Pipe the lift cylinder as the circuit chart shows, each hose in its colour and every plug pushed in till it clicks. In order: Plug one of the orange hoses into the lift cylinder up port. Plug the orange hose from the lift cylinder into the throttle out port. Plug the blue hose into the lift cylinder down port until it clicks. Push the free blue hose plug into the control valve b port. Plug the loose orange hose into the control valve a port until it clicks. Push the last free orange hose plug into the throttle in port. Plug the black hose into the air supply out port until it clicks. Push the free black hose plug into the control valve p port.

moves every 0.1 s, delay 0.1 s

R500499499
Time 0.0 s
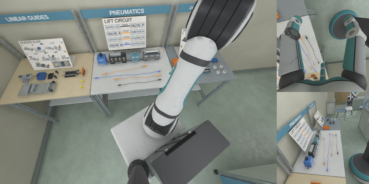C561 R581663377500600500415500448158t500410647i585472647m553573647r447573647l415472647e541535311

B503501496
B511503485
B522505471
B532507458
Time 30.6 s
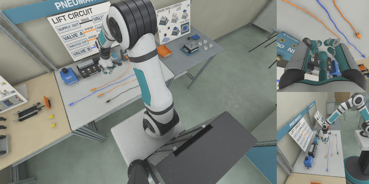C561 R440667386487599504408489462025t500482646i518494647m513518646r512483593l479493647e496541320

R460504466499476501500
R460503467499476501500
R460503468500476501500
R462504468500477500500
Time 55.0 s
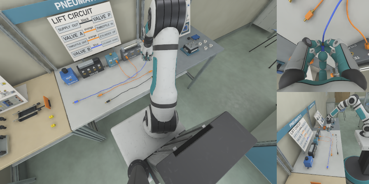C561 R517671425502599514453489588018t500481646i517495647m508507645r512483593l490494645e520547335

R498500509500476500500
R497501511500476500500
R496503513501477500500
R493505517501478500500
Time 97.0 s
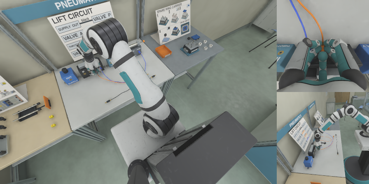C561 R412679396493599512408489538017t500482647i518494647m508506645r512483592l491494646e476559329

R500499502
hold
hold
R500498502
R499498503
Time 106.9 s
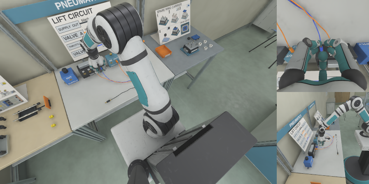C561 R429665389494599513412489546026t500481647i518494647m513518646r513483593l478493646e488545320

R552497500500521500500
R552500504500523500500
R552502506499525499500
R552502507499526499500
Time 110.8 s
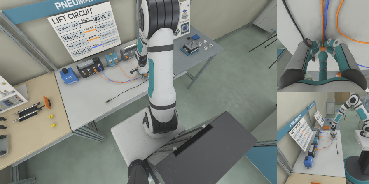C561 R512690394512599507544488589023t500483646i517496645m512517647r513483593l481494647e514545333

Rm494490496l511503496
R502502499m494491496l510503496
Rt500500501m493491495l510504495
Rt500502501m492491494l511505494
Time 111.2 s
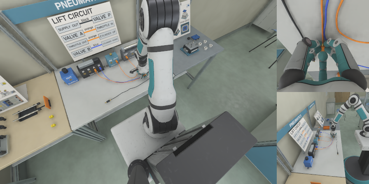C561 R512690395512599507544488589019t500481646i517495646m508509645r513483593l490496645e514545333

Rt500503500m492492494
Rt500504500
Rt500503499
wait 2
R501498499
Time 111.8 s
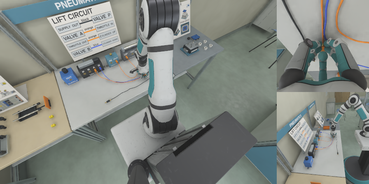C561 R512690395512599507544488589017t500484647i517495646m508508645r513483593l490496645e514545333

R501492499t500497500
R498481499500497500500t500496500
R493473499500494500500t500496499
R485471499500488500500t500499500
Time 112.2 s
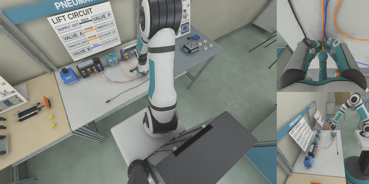C561 R511684394512599507542488590019t500481646i518495646m508508646r513483593l491495645e514543329

R479473500499482500500
R474478500499478500500t500501501
R471483501500475500500
R471488500500474501500
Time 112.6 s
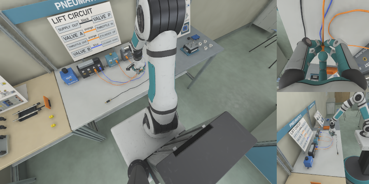C561 R500674395510599510514489598019t500481647i518495646m508508645r513483593l491495645e513538321

R471491500500475501500
R471495501500475500500
R471498501500474500500
R471499500500474501500
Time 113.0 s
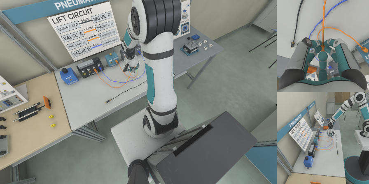C561 R487671395506599513474489596019t500481647i518495646m508508645r513483593l491495645e510537319

R471499500500475501500
R471500501500475501500
R471501501499475501500
R471501502500474500500
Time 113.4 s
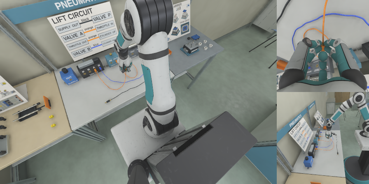C561 R473671396500599514439489579019t500481647i518495646m508508645r513483593l491495645e506539320

R471501503500475500500
R470503507500477501500
R470506511500479501500
R474509516500484500500
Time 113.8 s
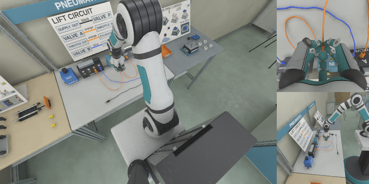C561 R461672398495599512417489554019t500481647i518495646m508508645r513483593l491495645e500542323

R479511520500490500500
R483512521500495501500
R487510520
R490506517
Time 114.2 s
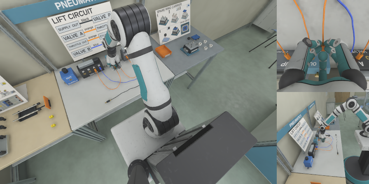C561 R450678407493599511408490539019t500481647i518495646m508508645r513483593l491495645e494550331

R493503514
R495501509
R498500505
hold
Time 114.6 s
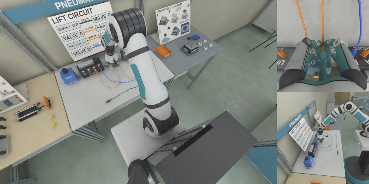C561 R446680412493599511409489539019t500481647i518495646m508508645r513483593l491495645e492555336

hold
hold
Rt500501500m490490492l513507492
Rl513507491
hold
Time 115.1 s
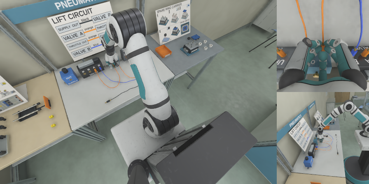C561 R446680413493599511409489539018t500481647i518495646m508508645r513483593l491495645e491555336

Rm489491492
hold
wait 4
R500499501
R499498502
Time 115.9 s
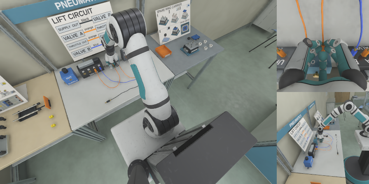C561 R446680413493599511409489539018t500482647i518495646m508508645r513483593l491495645e491555336

R498498503501500500500
R497498504
R497498505
R498499505
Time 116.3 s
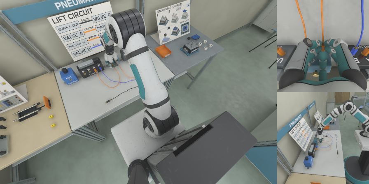C561 R445679414493599512409489539018t500482647i518495646m508508645r513483593l491495645e491556337

R499499503
R499498503
hold
hold
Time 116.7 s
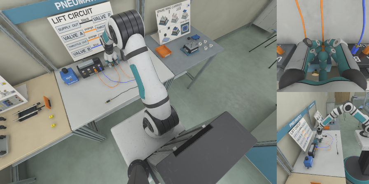C561 R444679416493599512409489539018t500482647i518494647m509507645r513483593l492494645e490557338

Rt500501498i499500500
Rt500502497i498500500
Rt500504497
Rt500502499i497501500
R499498503t500500501i497501499
R498498505i497502498
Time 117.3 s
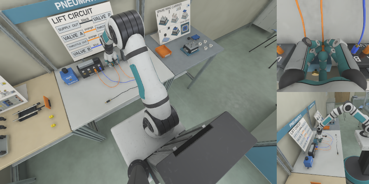C561 R444679416493599512409489539017t500482645i518494647m509506645r513483593l492494645e490557338

R498497506
R498497505i500502498
R498498504t500503500i499502498
Rt500504499i499503498
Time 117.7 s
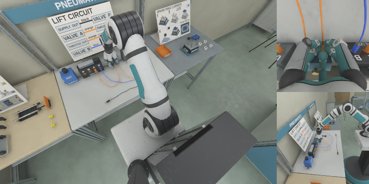C561 R443679417494599511409490539018t500481647i518493647m509506645r513483593l492493645e490558339

Rt500506498i497504498
R500498502t500507497i496504499
R501498500t500508496i494503500
R501499499
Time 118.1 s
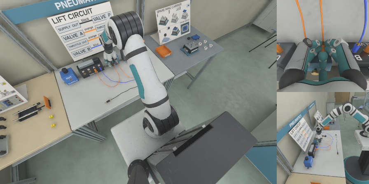C561 R443679417494599511409490539018t500482647i519495646m509506645r513483593l492493645e489558339

R502499499
Rt500498500i500497499
Rt500496501i501495499
Rt500495501i504492500
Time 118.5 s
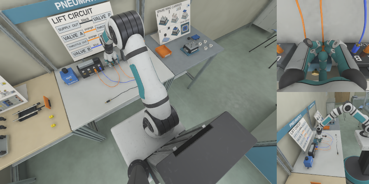C561 R444679417493599512409489539017t500484646i517496647m508507646r513483593l491495645e490557338

Ri502494499
Rt500501500i501497499m503504500l496499500
Ri498502499m504506501l493498501
Ri498505500m504506501
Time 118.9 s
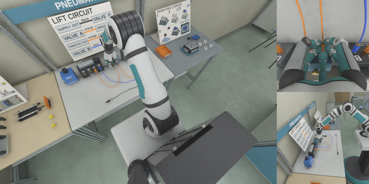C561 R444679417493599512409489539020t500479647i520490646m509507645r513483593l492495645e490557338

R501499499t500501500m504506500l493498500
Rl493498500
Rm501502500l496499499
hold
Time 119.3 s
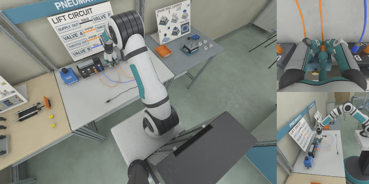C561 R444679417493599512409489539023t500481647i518494646m513513645r513483593l484492645e490557338

Rm500499500
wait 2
R502500498
R503500495
R505501493m499500500l501501500
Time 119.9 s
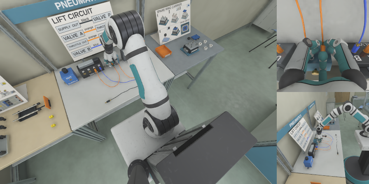C561 R444679416493599512409489539024t500481647i518494646m514513645r513483593l482492645e490557338

R506502491
R506501492m498501501l501501501
R504500494m498501501l500501502
R503500497l500502502
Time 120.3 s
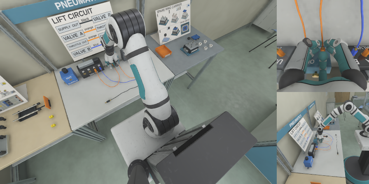C561 R446680413493599512409489539023t500481647i518494646m513514646r513483593l482492645e491555336

hold
R501499500m499500500l501501500
hold
Rm495494500l507502500
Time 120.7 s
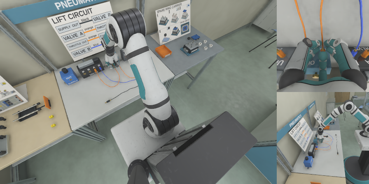C561 R446680413493599512409489539023t500481647i518494646m512514646r513483593l482494647e491555336

Rm495494499l508503499
Rm494493498l509503498
Rm493491495l511504495
Rm494491495l510503495
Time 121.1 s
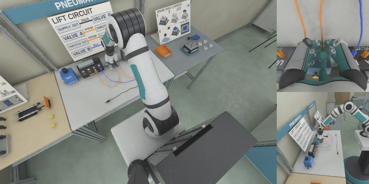C561 R446680413493599512409489539019t500481647i518494646m508510646r513483593l488496647e491555336

Rm493491495l512504494
Rm492490494l512505493
Rm491490492
Rm489489491
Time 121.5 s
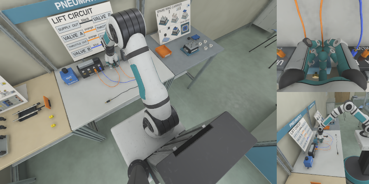C561 R446680413493599512409489539016t500481647i518494646m506506646r513483593l492496646e491555336

hold
Rm488490491
hold
hold
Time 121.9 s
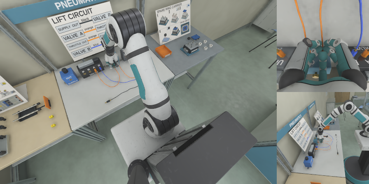C561 R446680413493599512409489539016t500481647i518494646m505506646r513483593l492496646e491555336

R501499500
R500499502
R498498505
R496498507
R495497508
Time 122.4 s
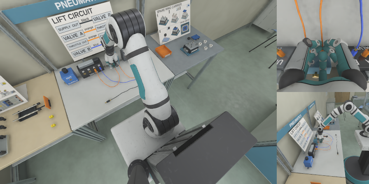C561 R445680414493599512409489539015t500481647i518494646m506504645r513483593l493494646e491556337

R495496510
R494496512m492500495
R493496512m488502495
R493497511m488502496
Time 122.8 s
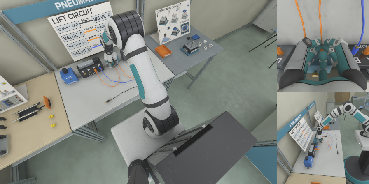C561 R444680416494599511409490539018t500479648i520493647m508498643r513483593l495490645e489558339

R494498510m486499493r499501501
Ri497501499m484497492
Rm483495490r499501503
R498497506
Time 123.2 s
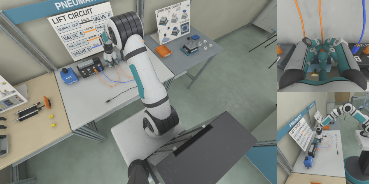C561 R443679417494599511409490539019t500478648i521493648m509498642r513483591l496489645e489558340

R500498502
R502498500501500501500m489503499r500500501
R503498498m487501497
R503499498m485499495r500500499
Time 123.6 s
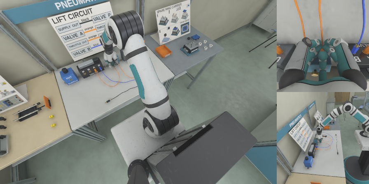C561 R444679416493599511409489539017t500479648i520493647m507500643r512483594l495491645e490557338

Rm483495491
Rm483494489
hold
Rm496506499l494498500
Rm500509501l493498501
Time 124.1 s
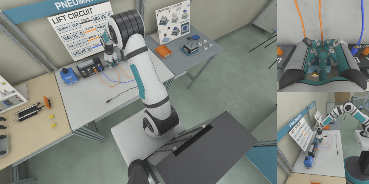C561 R444680415493599511409489539015t500481647i518494647m505503644r512483593l493494645e490556337

Rm501508501l493498501
Rm501508500l493498500
Rm502508501l493498500
Rm502508500l493498500
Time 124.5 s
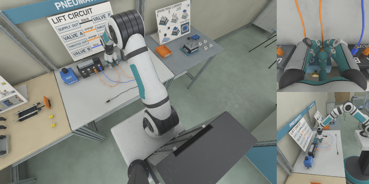C561 R444680415493599511409489539017t500481647i518494647m508507643r512483593l486492645e490556337

Rm502507500l495498500
Rm506507502l497499500
R501498500m506506503l498501500
Rm504504503l499502501
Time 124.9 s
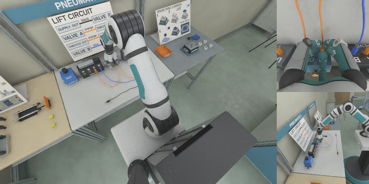C561 R444679415493599512409489539023t500481647i518494647m511516644r512483593l480490645e490556337

Rm501501502l499503501
hold
hold
R502495499
R502490497
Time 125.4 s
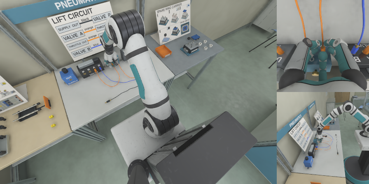C561 R444679415493599512409489539025t500481647i518494647m514518646r512483593l479493646e490556337

R503483492
R505477487
R507475477500498500500
R507477467500495500500
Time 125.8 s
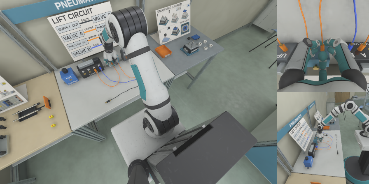C561 R445672412493599512409489539025t500481647i518494647m514518646r512483593l479493646e493551333

R506482459500491500500
R503488454499485500500
R501495455499480500500
R499499457500476500500
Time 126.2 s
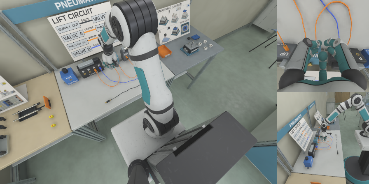C561 R447665395491599511404488525025t500481647i518494647m514518646r512483593l479493646e498541320

R498502460500474500500
R497503462499474500500
R497504463499474500500
R496504462499474500500
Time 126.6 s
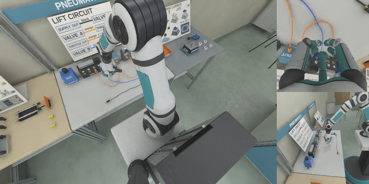C561 R446666377488599507401489487025t500481647i518494647m514518646r512483593l479493646e500536312

R496504462500474500500
R496503463500474500500
R497503463499474500500
R496504463499474500500
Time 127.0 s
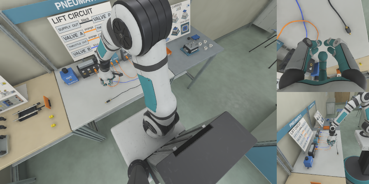C561 R443668360486599502415489449025t500481647i518494647m514518646r512483593l479493646e501534305

R496504463500474501500
R496503463500475501500
R496503464499476500500
R496503468499477500500
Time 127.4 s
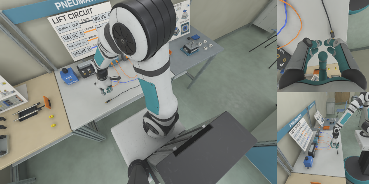C561 R441670343486599497441489420025t500481647i518494647m514518646r512483593l479493646e502533300

R498502476500482500500
R499501484500489500500
R500500492499495501500
hold
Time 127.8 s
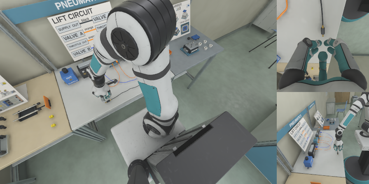C561 R439671332488599493465489407025t500481647i518494647m514518646r512483593l479493646e501532298

R501499501500500500500
hold
hold
R504505502
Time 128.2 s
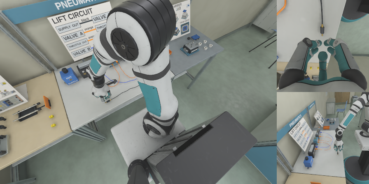C561 R439671332488599492466489407025t500481647i518494647m514518646r512483593l479493646e501532297

R507511504
R510519507500501500500
R512525508
R510527507500501500500
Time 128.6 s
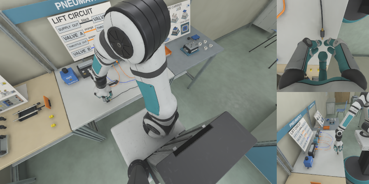C561 R441676334488599492466489407025t500481647i518494647m514518646r512483593l479493646e498533301

R507526505
R504521502
R503516500
R502510500
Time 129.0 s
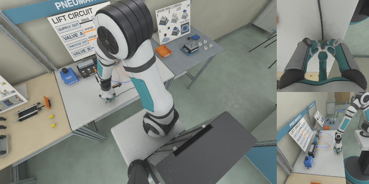C561 R444688336488599492465488407025t500481647i518494647m514518646r512483593l479493646e492538308

R501505500
R501502499
Rt500498501i500499501
hold
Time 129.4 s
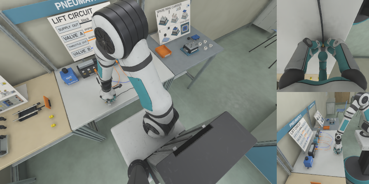C561 R444690336488599493465489407024t500483646i517495646m514518646r512483593l479493646e490539309

Rt500497501i500498502
R501502499i501498502m495494500l507502500
Rt500498501m494493499l508503499
Ri503498502m494492498l509503498
Rt500499501i505498503m493491496l511504496
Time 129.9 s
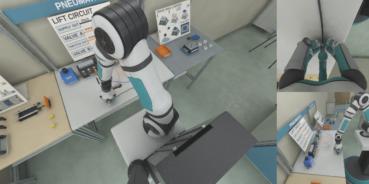C561 R444690336489599493465489407022t500482646i516494646m511514647r512483593l483494647e490539309

Ri506498503m493491495l511504496
Rt500500501i508497503m493490494l511504495
Ri509497503m492490494l511504494
hold
